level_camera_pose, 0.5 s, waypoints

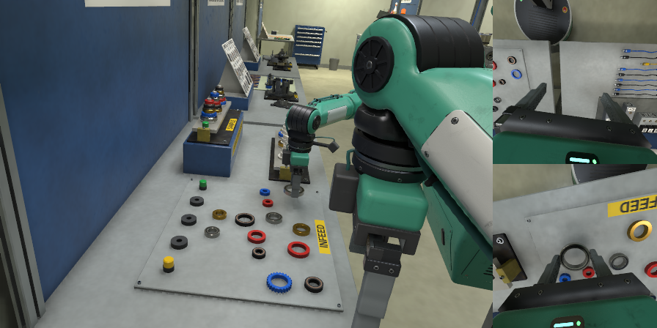R 172 485 957, 0 100 0, -8 0 -100, 59. L 132 244 292, 0 100 1, -24 1 -97, 110. Camera 537, 3 40 92, 100 -7 0
R543621489500600500492500400059 L533561323500600501476501403110

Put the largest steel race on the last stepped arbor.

R543601512500600500492500400049
